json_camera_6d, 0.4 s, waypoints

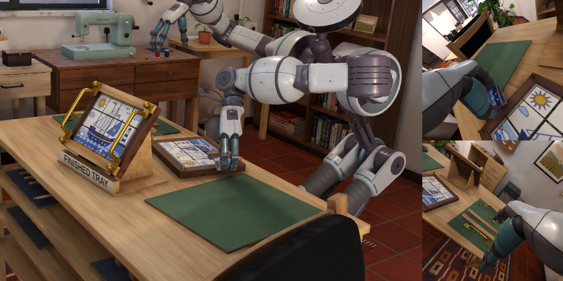R -156 -376 2286, -8 94 33, -73 17 -66, 119, tips 21 -14 152, 30 130 154, 6 130 155. L 43 63 1786, -8 95 32, -13 -32 94, 53, tips 21 -19 153, 30 -93 155, 6 -93 154. Base. Camera 693, 8 -94 -32
{"right": {"position": [-0.156, -0.376, 2.286], "rotation": [0.682, 0.291, -0.671, -0.728, 0.172, -0.664], "gripper": 0.119, "thumb": [0.021, -0.014, 0.152], "index": [0.030, 0.130, 0.154], "middle": [0.006, 0.130, 0.155]}, "left": {"position": [0.043, 0.063, 1.786], "rotation": [-0.989, -0.032, -0.146, -0.128, -0.324, 0.937], "gripper": 0.053, "thumb": [0.021, -0.019, 0.153], "index": [0.030, -0.093, 0.155], "middle": [0.006, -0.093, 0.154]}, "base": [0.000, 0.000, 0.000]}

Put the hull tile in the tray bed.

{"right": {"position": [-0.156, -0.375, 2.286], "rotation": [0.682, 0.290, -0.672, -0.727, 0.172, -0.664], "gripper": 0.119, "thumb": [0.021, -0.013, 0.152], "index": [0.030, 0.130, 0.154], "middle": [0.006, 0.130, 0.155]}, "left": {"position": [0.022, 0.035, 1.867], "rotation": [-0.935, 0.024, -0.355, -0.343, -0.322, 0.882], "gripper": 0.039, "thumb": [0.022, -0.026, 0.152], "index": [0.030, -0.089, 0.154], "middle": [0.006, -0.090, 0.154]}, "base": [0.000, 0.000, 0.000]}
